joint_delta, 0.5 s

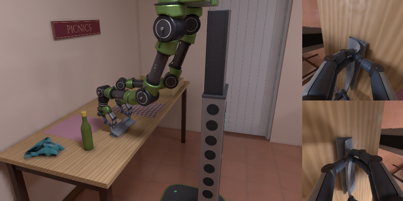R joints -16 13 80 -3 -80 -165, 493 -95 71, -45 0 -89, -89 -1 45, 0, tips 0 -5 145, 12 4 147, -12 4 147. L joints -15 17 74 -4 -79 -164, 515 94 70, -46 0 -89, 89 1 -46, 0, tips 0 7 146, 12 -3 147, -12 -3 147. Torso joints 760. Base. Camera -222 1261 726, 35 -87 -34, -93 -36 -3

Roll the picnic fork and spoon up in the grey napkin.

R510574357514522491500t500515493i500488495m500489495 L513591326516538488501t500484492i500512494m500512494 B500500500
